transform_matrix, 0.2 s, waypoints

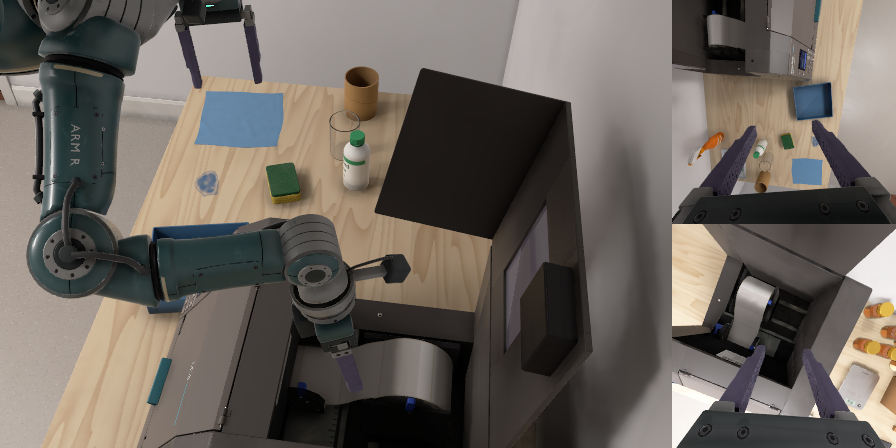R 124 -475 416, 17 -8 -98, -44 -90 0, 54. L 239 -22 510, 2 -12 -99, -81 58 -9, 80. Camera -181 -857 1232, 39 53 -75, 80 -60 0
right matrix: 0.880 -0.443 0.171 0.124 -0.436 -0.897 -0.079 -0.475 0.188 -0.004 -0.982 0.416; gripper: 0.054
left matrix: -0.586 -0.810 0.018 0.239 -0.805 0.580 -0.123 -0.022 0.089 -0.086 -0.992 0.510; gripper: 0.080

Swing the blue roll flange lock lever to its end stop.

right matrix: 0.807 -0.509 0.300 0.147 -0.491 -0.860 -0.138 -0.470 0.329 -0.036 -0.944 0.395; gripper: 0.014
left matrix: -0.586 -0.810 0.018 0.239 -0.805 0.580 -0.123 -0.022 0.089 -0.087 -0.992 0.510
